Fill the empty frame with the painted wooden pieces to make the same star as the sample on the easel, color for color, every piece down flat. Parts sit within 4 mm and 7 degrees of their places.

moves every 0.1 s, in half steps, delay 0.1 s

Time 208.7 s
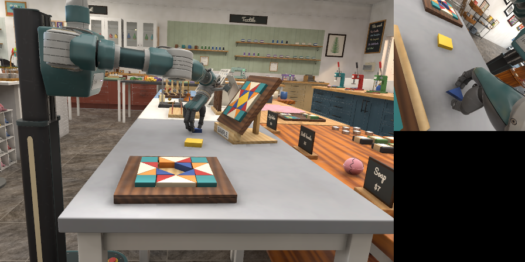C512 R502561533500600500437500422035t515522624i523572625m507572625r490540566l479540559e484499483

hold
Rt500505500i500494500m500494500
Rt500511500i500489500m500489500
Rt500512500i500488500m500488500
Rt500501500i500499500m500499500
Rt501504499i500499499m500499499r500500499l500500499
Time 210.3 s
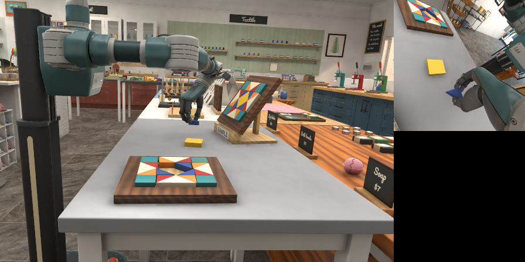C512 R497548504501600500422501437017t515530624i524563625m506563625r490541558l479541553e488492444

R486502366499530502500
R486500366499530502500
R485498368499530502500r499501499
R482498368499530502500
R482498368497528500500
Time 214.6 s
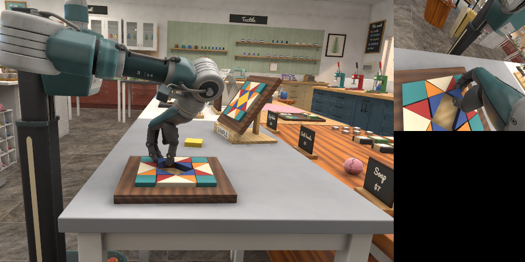C512 R483555410500600500422500562019t514528624i524562625m506562625r490542556l478542551e429493376

R496500502t500498500i500503500m500503500
Rt500498500i500504500m500503500
Rt501493500i500511501m500510501r500499502l500499502
Rt501488500i500518500m500518500r500498506l500499503
Rt501484500i500525499m500525499l501497504
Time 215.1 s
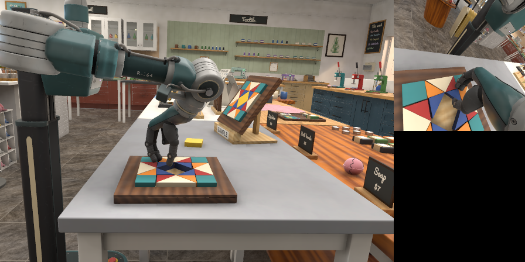C512 R483555410500600500422500562036t514520624i524572625m506572625r490541559l478541553e429493375

Rt500483500i499529498m501528498l501499505
Rt500489500i500517499m501522498r500500502
Ri500502501m501511499r500500502l500500503
Ri501493501m500495501r500500502
Ri500493501m500490502r500500502l500500502
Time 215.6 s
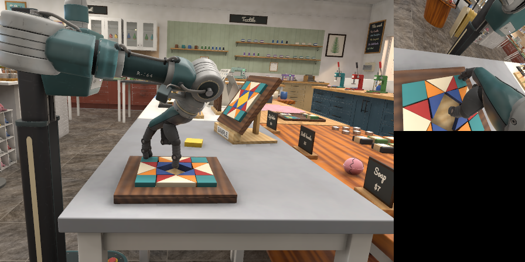C512 R482555410500600500422500562075t515504624i524592625m507597624r490540564l478539559e429493375

R499490509m500491502r500500502
R502472521500496500500m500494501
R510466548500488500500
R518474586500480500500m500499500
R525488618500476500500e581498534
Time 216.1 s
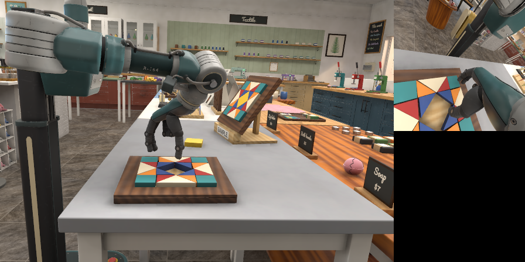C512 R485550419500600500417500556070t515504624i523589625m507589625r490540566l478539560e435493378

R528498627500472500500e593496545
R528500627500472500500
R527498629500472500500
R529498630500472500500
R529498630501472498500e594500590
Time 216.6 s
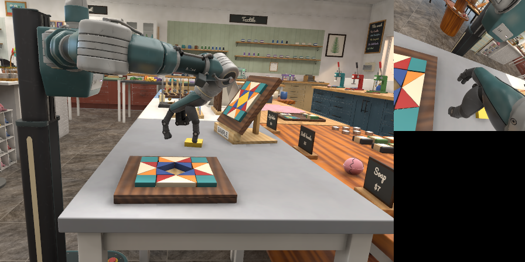C512 R493550452499600499406499534070t515504624i523589625m507589625r490540566l478539560e461494394

R528500627501472498500
R527504622501472498500
R523516606501476498500
R515532576500482500500
R508534545501490498500e522510545
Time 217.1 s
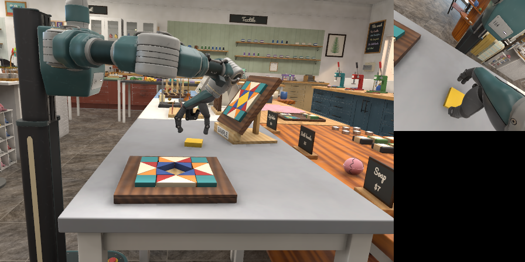C512 R501553481499600499401499512070t515504624i523589625m507589625r490540566l478539560e479496418

R502520518501496498500e507506517
Re502500504
hold
hold
R499512502
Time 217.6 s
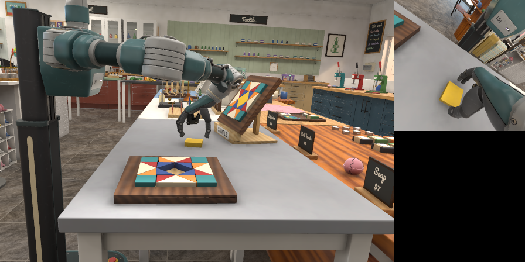C512 R501556483500600500400500510070t515504624i523589625m507589625r490540566l478539560e480496420

R499526502
R499528502
R499520502
hold
hold
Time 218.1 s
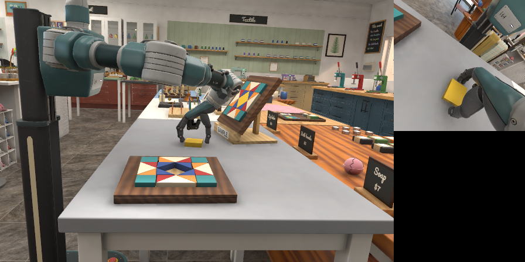C512 R501561483500600500400500510070t515504624i523589625m507589625r490540566l478539560e480499421

hold
Rt500503500i500496500m500497500
R497500500t500508500i500490500m500492500
Rt500512500i500487500m500488500
Rt500501500i500499500m500499500
Rt501506500i500498500m500499500r500500499l501500499
